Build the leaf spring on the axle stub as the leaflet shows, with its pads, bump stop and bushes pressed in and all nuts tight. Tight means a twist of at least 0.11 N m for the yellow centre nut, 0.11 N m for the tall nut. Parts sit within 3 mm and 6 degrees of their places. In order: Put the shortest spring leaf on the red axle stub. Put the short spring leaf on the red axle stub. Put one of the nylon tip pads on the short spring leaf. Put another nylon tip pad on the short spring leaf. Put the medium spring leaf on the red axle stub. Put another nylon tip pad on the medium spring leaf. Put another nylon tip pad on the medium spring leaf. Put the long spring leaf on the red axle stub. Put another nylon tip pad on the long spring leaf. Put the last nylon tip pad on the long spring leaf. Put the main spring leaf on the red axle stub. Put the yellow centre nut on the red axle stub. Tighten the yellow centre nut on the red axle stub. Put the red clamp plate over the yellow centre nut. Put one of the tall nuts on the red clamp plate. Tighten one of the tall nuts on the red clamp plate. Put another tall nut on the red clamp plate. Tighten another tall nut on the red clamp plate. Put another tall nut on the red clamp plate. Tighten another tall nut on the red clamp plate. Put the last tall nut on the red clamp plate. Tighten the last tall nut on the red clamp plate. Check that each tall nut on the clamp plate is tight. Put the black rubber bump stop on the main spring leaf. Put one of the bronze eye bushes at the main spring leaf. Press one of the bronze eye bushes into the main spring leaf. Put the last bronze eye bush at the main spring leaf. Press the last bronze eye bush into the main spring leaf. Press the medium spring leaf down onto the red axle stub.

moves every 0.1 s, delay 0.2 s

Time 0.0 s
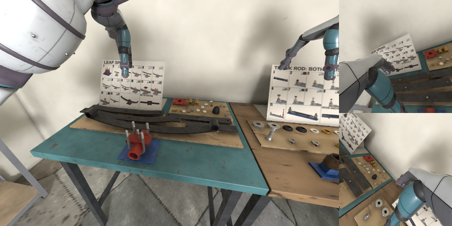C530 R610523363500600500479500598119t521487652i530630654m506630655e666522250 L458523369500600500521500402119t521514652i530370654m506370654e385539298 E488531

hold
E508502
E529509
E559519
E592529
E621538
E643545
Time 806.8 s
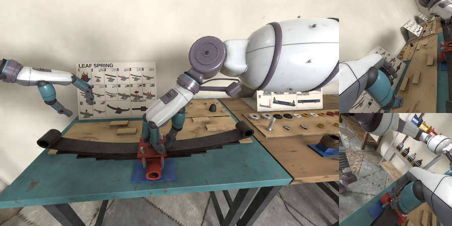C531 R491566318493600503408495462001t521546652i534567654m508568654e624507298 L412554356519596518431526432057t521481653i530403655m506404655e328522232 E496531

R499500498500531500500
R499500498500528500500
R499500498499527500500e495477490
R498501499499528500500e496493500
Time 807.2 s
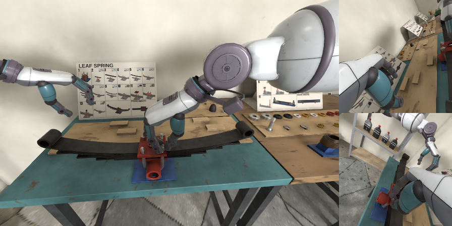C531 R491566318496600505401495513001t521546652i534567654m508568654e628491288 L412555356519596518431526432057t521481653i530403655m506404655e329522232 E496531

R498501499499529500500e495505508
R498501499499529499500e493510514
R498502499499533499500e487516522
R498502499499539500500e479520530
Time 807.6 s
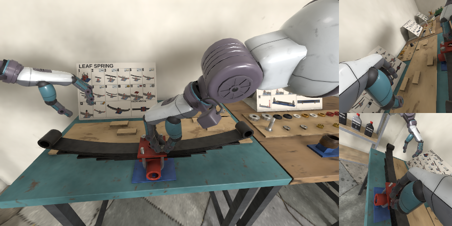C531 R491566317498600505414496551001t521546653i534567654m508568654e626487286 L412555356519597518431526432057t521481653i530403655m506404655e329522232 E496531

R498502500499543500500e469523539
R497502500498545500500e458521542
R497502500498546500500
R498502501498547500500
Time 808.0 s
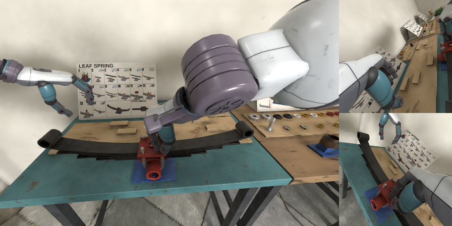C531 R491566317500600503452497588001t522545653i534567654m508568654e618494298 L412555356519597518431526432057t521481653i530403655m506404655e329522232 E496531

R499502501499547500500
R499502502499546500500e446481517
R499502502499546500500e447474510
R499502502500547499500
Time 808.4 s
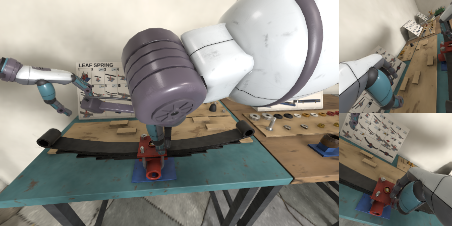C531 R491565317499600500518500598002t522545653i534567654m508567654e598492309 L412554356519597518431526432057t521481653i530403655m506404655e329522232 E496531

R500502502500547499500e456487507
R500502502500546499500e463487503
R500501501500533499500e474486498
R501501501500515499500
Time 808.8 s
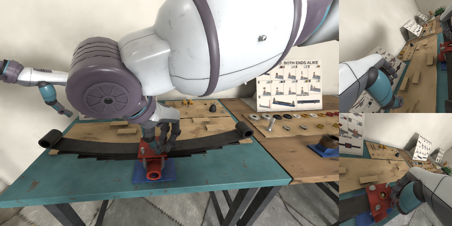C531 R490566317499600500575501566002t522545653i534567654m508567654e579485313 L412555356519597518431526432057t521481653i530403655m506404655e329522232 E496531

hold
hold
Rt500515495m500494497
Rt500507498i499497499m500497499
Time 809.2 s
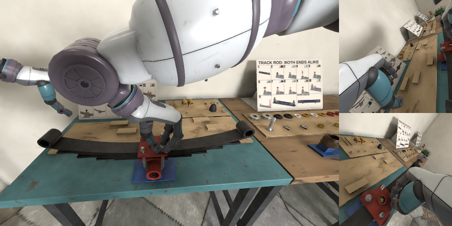C531 R490566317500600500591500541002t522545653i534567654m508567654e572480312 L412554356519596518431526432057t521481653i530403655m506404655e329522232 E496531

Rt500499500i500501500m500501500
hold
Ri500501500m500502500
Rt501500500i500501500m500502500
Rt500500499i500502500m500503500
Rt500496500i500508500m500508501
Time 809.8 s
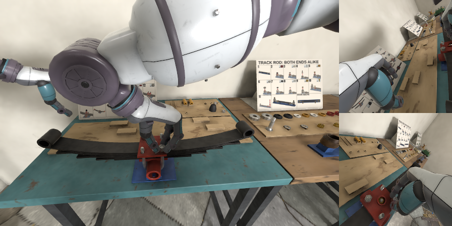C531 R490566317500600500591500541006t521541653i534568654m508568654e572480312 L412554356519596518431526432057t521481653i530403655m506404655e329522232 E496531

Rt500493499i501513500m500512500
Rt500492500i499511500m501508501
Rt500497500i499505500
Rt500501500i499499500
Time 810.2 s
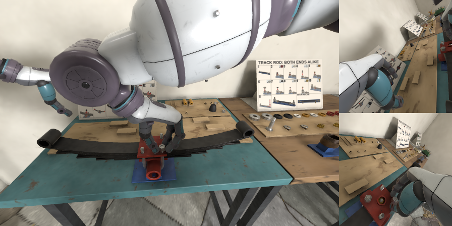C531 R490566317500600500591500541017t521538653i534575654m508576654e572481312 L412554356519597518431526432057t521481653i530403655m506404655e329522232 E496531

Rt500503500
hold
R500499500
R500498500500484500500
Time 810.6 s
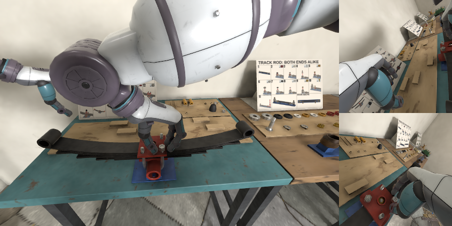C531 R490566317500600500591500541023t521536653i533579654m509580655e572480312 L412554356519597518431526432057t521481653i530403655m506404655e329522232 E496531

R500497501500462500500e526502495
R501498500500449500500
R502498499500445501500e552512490
R501500499500445501500
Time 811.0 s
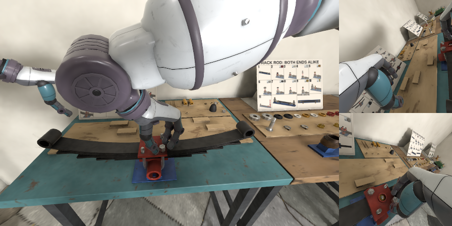C531 R490565317500600500571500570022t521536653i534579654m509580655e577481312 L412555356519596518431526432057t521481653i530403655m506404655e329522232 E496531

R501500500500445501500e566526483
R501501500500446501500
R501500501500449502500e564535478
R501499501500452502500
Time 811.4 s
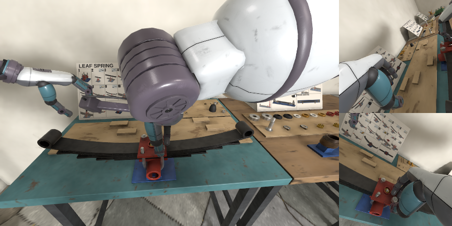C531 R490565317502600499500501600022t521536653i533579654m509580655e599488307 L412554356519596518431526432057t521481653i530403655m506404655e329521232 E496531

R501500500500456502500e546532481
R501501500500458502500
R500500501499460502500e528525487
R500501501499462502500
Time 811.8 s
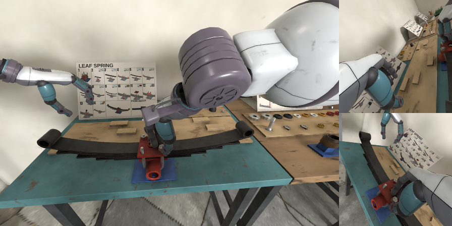C531 R490565317502600500438501578022t521536653i533579654m509580655e620501299 L412554356519596519431526432057t521481653i530403655m506404655e328522232 E496531

R500500501499463502500
R500500500499463501500
R500500501499463501500e498522508
R500501501499463501500
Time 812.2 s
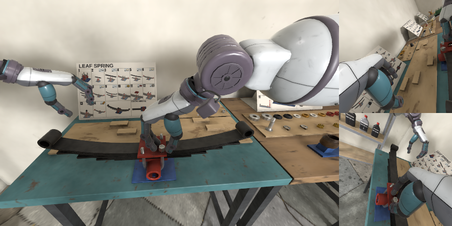C531 R490565317501600501406500533022t521537653i533579654m509580655e628511296 L412555356519596518431526432057t521481653i530403655m506404655e329522232 E496531

R500501500498460500500e485522519
R500500500499457499500
R499500501499453500500e468521528
R499501500499449499500
